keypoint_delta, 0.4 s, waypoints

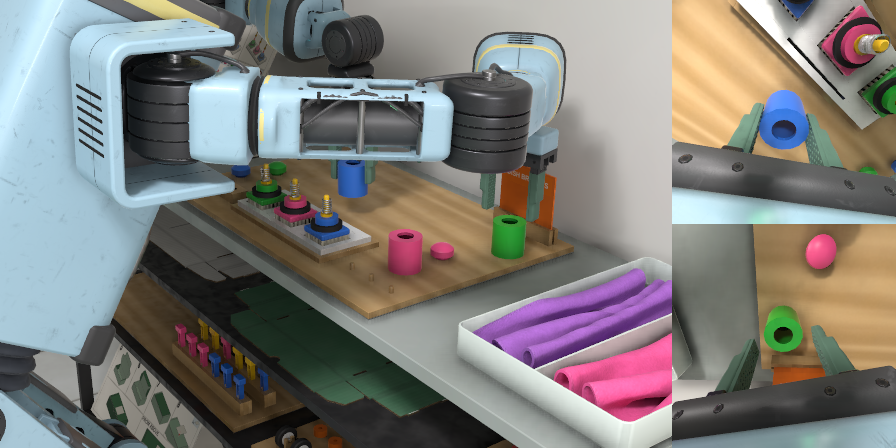R 251 526 1348, 0 100 1, -76 0 65, 63. L 28 528 1493, 1 100 0, -90 1 43, 47. Base. Camera 612, 0 38 92, 100 0 0

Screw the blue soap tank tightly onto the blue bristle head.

R500500500 L467437394504500481495500521 B500500500
